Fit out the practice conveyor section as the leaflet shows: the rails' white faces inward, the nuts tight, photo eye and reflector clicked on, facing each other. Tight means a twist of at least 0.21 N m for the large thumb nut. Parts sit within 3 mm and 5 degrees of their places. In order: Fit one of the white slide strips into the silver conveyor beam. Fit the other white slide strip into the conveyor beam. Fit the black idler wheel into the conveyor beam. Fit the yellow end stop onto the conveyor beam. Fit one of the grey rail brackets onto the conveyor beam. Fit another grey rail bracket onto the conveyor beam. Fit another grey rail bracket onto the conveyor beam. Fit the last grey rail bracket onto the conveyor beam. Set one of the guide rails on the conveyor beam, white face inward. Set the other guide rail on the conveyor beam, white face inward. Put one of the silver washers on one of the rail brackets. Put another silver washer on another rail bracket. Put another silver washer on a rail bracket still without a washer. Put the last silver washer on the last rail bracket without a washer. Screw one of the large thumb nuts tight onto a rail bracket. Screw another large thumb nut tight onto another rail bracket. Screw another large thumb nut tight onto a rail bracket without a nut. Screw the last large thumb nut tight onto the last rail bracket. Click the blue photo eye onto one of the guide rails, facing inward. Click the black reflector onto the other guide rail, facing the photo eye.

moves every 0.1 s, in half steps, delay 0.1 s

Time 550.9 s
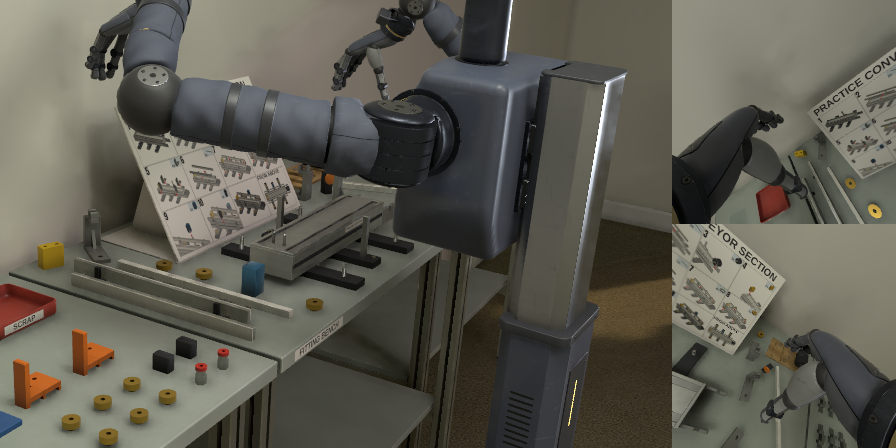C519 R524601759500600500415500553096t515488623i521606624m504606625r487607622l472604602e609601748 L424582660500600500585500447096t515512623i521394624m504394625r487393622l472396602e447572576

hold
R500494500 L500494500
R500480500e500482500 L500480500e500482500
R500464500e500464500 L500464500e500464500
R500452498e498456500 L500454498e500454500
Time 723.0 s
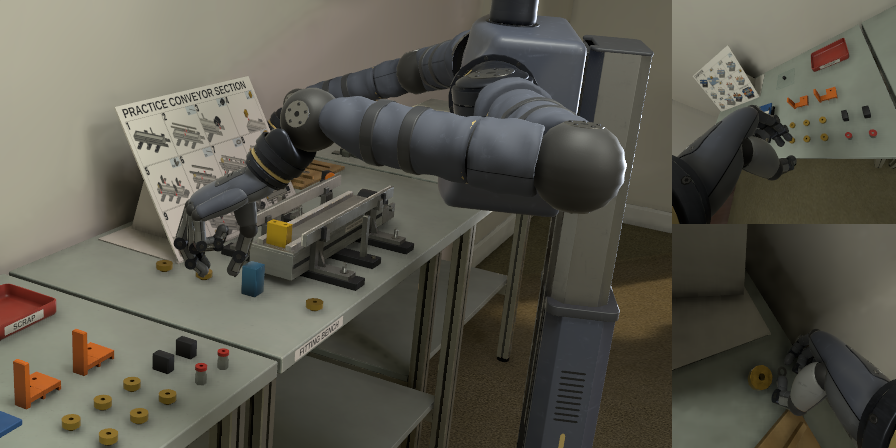C519 R466668791500600499400500495007t517531606i518563607m506544574r490540566l478539560e554590760 L475612532500600500600500496021t515472625i524435625m506436625r490460566l479461560e569562490

Ri500495500
Rt500501500
Rt500498500i500500501
Rt501500499i501499499m500500499r500500499l501500499
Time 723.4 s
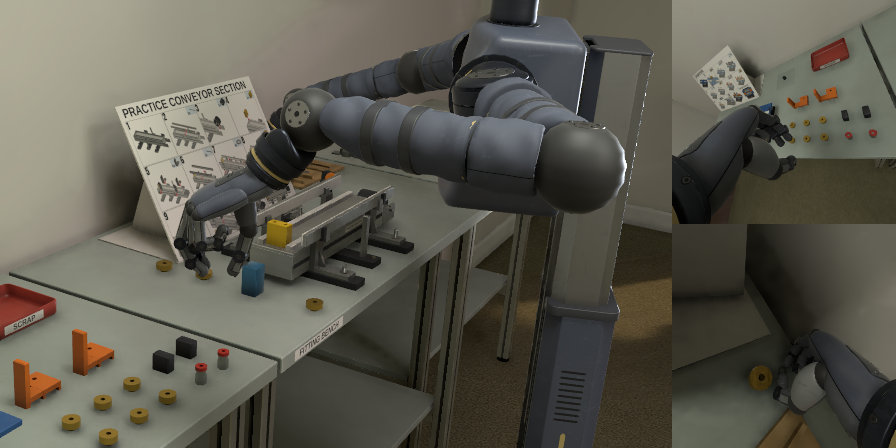C519 R466668790500600499400500495003t517533607i518559608m506544574r490540566l478539560e554590760 L475612532500600500600500496021t515472625i524435625m506436625r490460566l479461560e569562490

Rt501502498i501497498m500500497r500500497l501500497
Rt501504498i501496498
Ri500496499m500500497r500500497
Rm500500497r500500497l500500498
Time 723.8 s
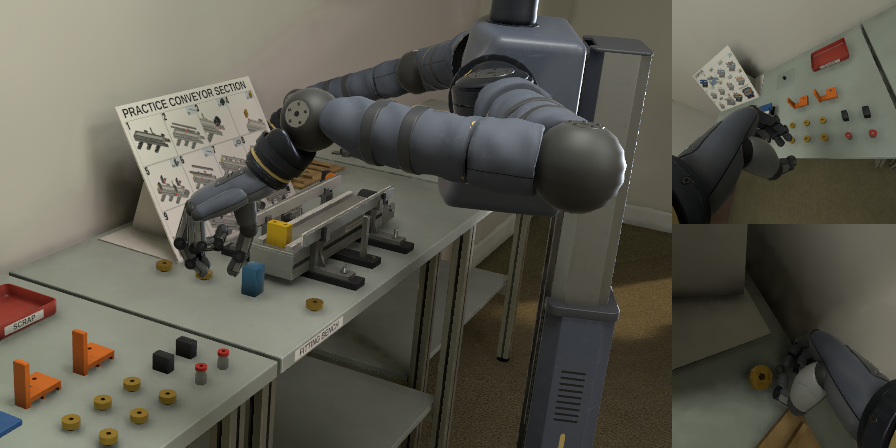C519 R466668791500600499400500495002t518533606i519558607m506544571r490540563l479539557e554590760 L475612532500600500600500496021t515472625i524435625m506436625r490460566l479461560e569562490

Rm500500497l500500498
Rm500500497r500500497l500501498
Rm500500497l500501498
hold
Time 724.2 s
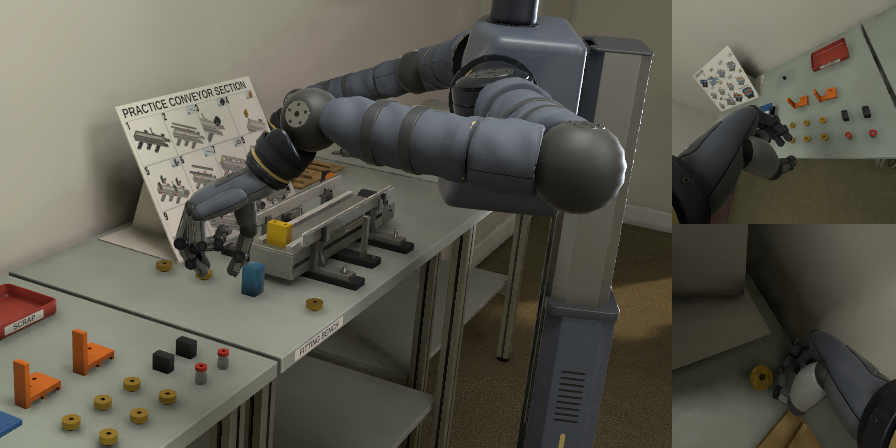C519 R466668790500600499400500495002t518534606i518558607m506544568r490540561l479540555e554590760 L475612532500600500600500496021t515472625i524435625m506436625r490460566l479461560e569562490

Rm500501498r500501498l500501498
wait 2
R500496502m500500499r500502499
R500488500
R500480500
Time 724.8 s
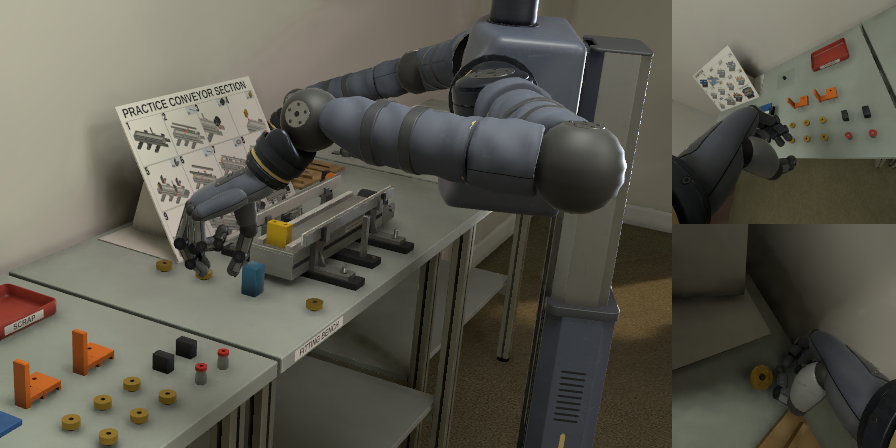C519 R466668790500600499400500495003t518534606i518558607m506545565r490541558l478541552e554590760 L475612532500600500600500496021t515472625i524435625m506436625r490460566l479461560e569562490

R502476500t500502499
R510468492t499502499m500500502r499500501l500500501
R522460480r500499502l501499502
R549450469m500499503
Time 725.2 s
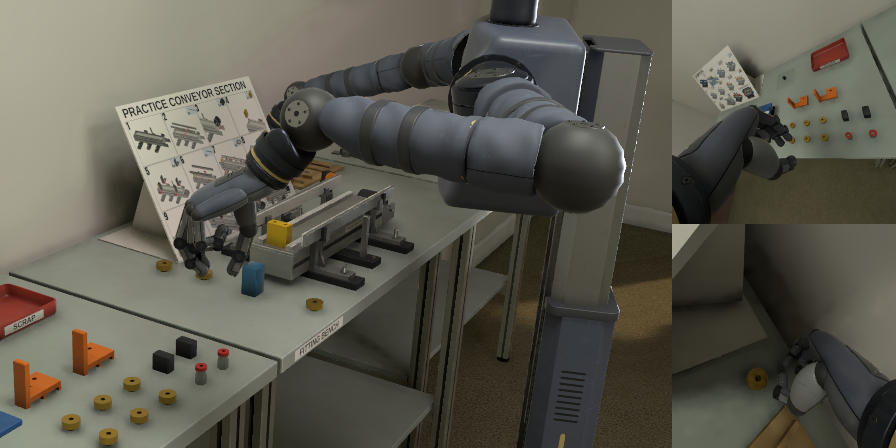C519 R467663790500600499400500495002t518534606i518558608m506544565r490542558l478541552e557586762 L475612532500600500600500496021t515472625i524435625m506436625r490460566l479461560e569562490

R573444458r500499502
R591442450
R597444446
R597448442r500501500
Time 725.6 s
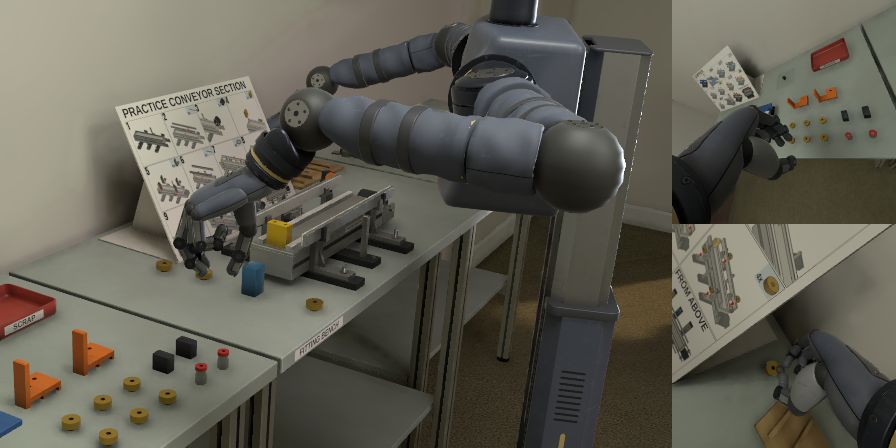C519 R481651781500600500400500496002t517534606i518558608m506543567r490541560l479540554e576574766 L475612532500600500600500496021t515472625i524435625m506436625r490460566l479461560e569562490

R591450436498498500500t500503499i501496498m500501499r500501499e596436486
R574448422498494498500i501495498m500501498r500501498l500501499
R550446407498488498500
R524450397498482498500t501504498m500500498l500501498
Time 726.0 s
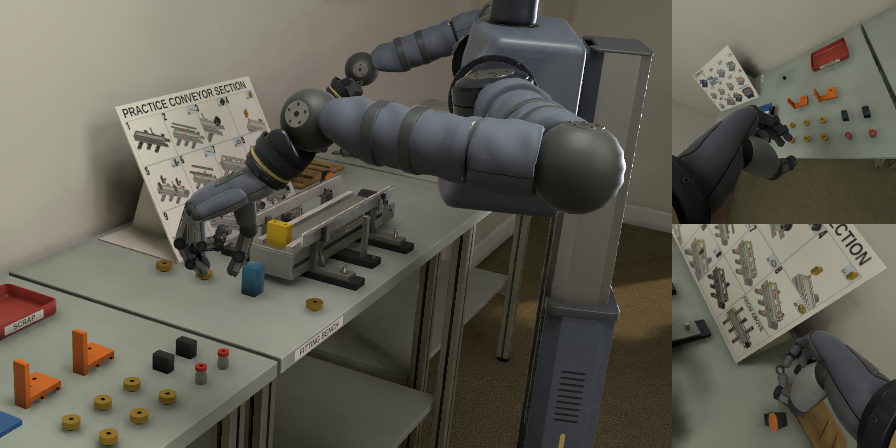C519 R500640767499600500400499494002t517534607i519558608m506544566r490542559l479540554e596560764 L475612532500600500600500496021t515472625i524435625m506436625r490460566l479461560e569562490

R502454392498478500500r500500499
R482460392500472500500
R470462393500468498500
R460466395498468498500
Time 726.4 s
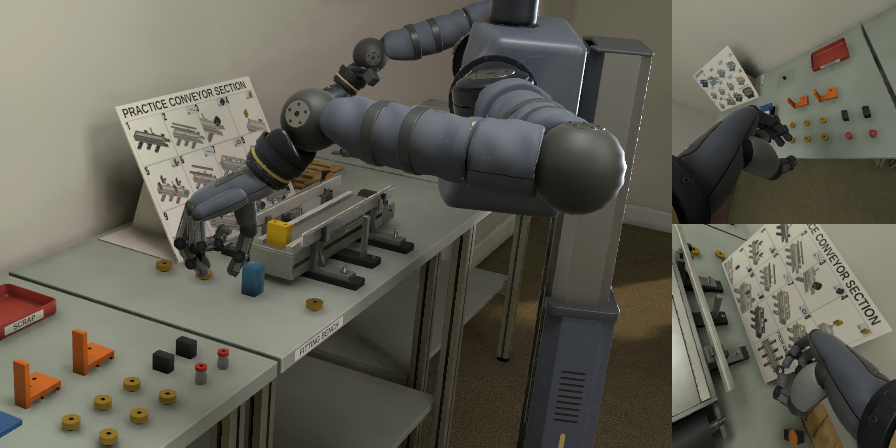C519 R502630744499600500403500478002t518533607i519558608m506544565r490542558l478541552e599557762 L475612532500600500600500496021t515472625i524435625m506436625r490460566l479461560e569562490

R454468397498466500500
R450470397500464500500t499503498i500497498
R448472399500464500500m500500502r500500501l500499501
R446472401500466500500r500500502l500499502e392552502
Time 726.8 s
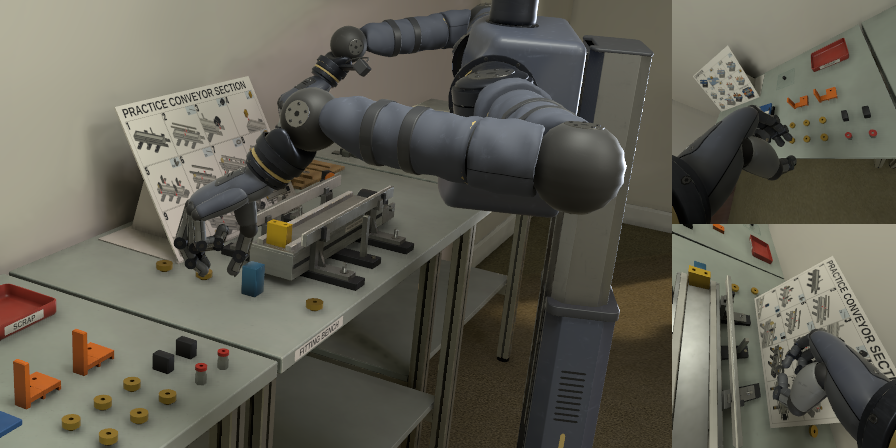C519 R492623721500600500411500454002t518533607i518558608m506544565r490542558l478541552e585566766 L475612532500600500600500496021t515472625i524435625m506436625r490460566l479461560e569562490

R446476401500468500500t500502499m500500503e386546492
R446488399500468502500e384544481
R448506399498470502500e389544472
R452538409500476500500e401542466
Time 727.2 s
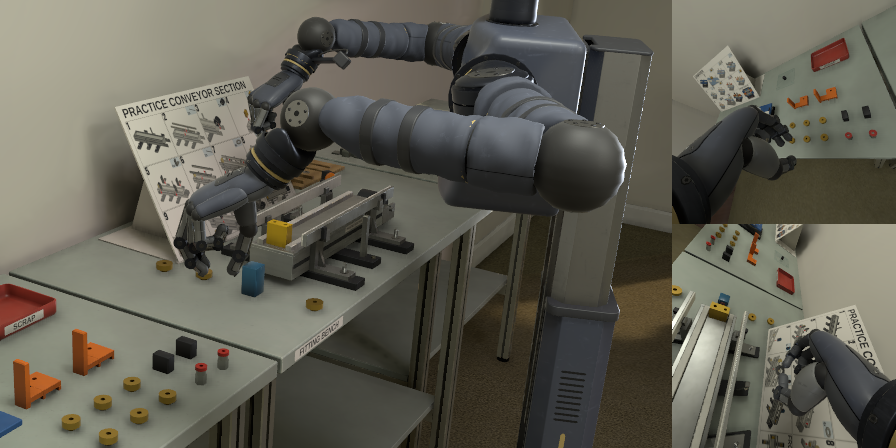C519 R481618700500600500426500433002t517534607i518558608m506544567r490542560l478540554e560577764 L475612532500600500600500496021t515472625i524435625m506436625r490460566l479461560e569562490

R460570423500482500500
R471596445500486502500
R483610466498492502500t500503499
R492606482498496502500
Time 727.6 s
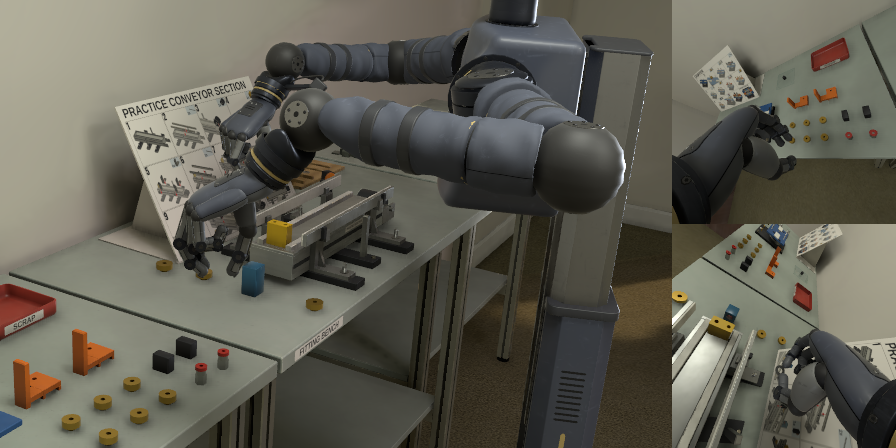C519 R472632683500600501437501422002t517533607i518558608m506544568r490542560l478540554e543587757 L475612532500600500600500496021t515472625i524435625m506436625r490460566l479461560e569562490

R496594494i501496498m500500499r500500499
R500572500t501504498m500500498l501500499
R502550500500500500500r500500498
R502526500m500501498l500501498
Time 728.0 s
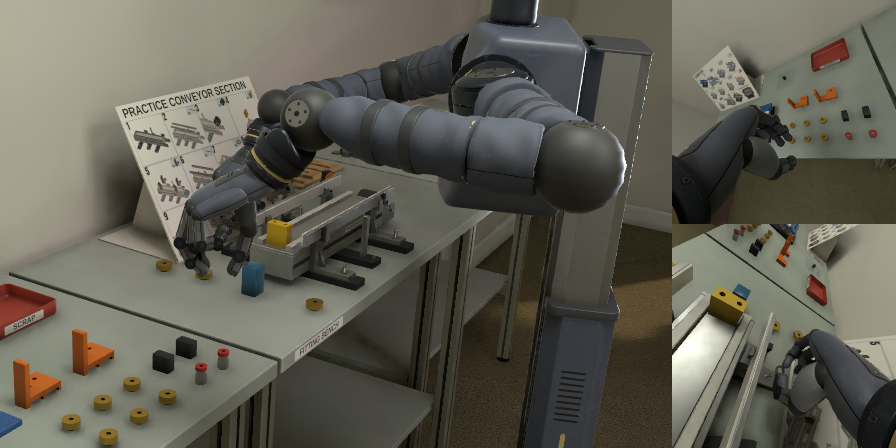C519 R470651680500600500439500421002t517533607i519558608m506544567r490542559l478540554e542595753 L475612532500600500600500496021t515472625i524435625m506436625r490460566l479461560e569562490

hold
R500502502
R500500502
R500500500
